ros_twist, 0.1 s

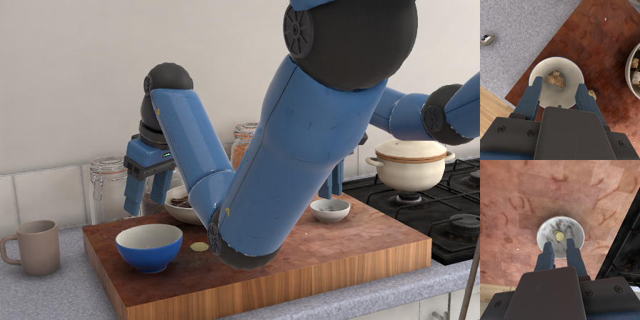R 712 -133 122, 0 0 -100, 34 -94 0, 22. L 661 271 184, 29 17 -94, 50 -87 0, 55. Camera -426 534 558, 89 -37 -27, -39 -92 -4

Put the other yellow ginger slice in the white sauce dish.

right_twist: {linear: {x: -0.009, y: -0.003, z: 0.120}, angular: {x: 0.00, y: 0.00, z: 0.00}}
right_gripper: {position: 0.022}
left_twist: {linear: {x: 0.000, y: 0.000, z: 0.000}, angular: {x: 0.00, y: 0.00, z: 0.00}}
left_gripper: {position: 0.055}
